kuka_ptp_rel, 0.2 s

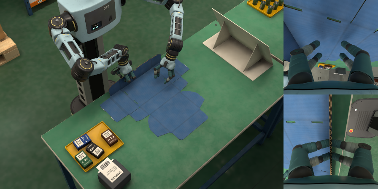R joints 79 15 -114 117 57 -75 -70, 316 -2 838, 19 0 -98, -98 -2 -19, 0, tips 19 -6 108, 19 7 108, -19 7 108, -19 -6 108. L joints 53 56 -75 102 -93 58 54, 455 148 863, 5 -47 -88, 97 25 -8, 50, tips 18 33 131, 19 -34 131, -19 -32 131, -19 33 131. Torso joints 737. Base. Camera 1423 -817 2500, -46 39 -80, 65 76 -1

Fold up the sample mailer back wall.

L: PTP_REL {A1 -0.41, A2 1.86, A3 1.25, A4 -0.53, A5 1.69, A6 -1.00, A7 4.25}
L: GRIP(49.9)
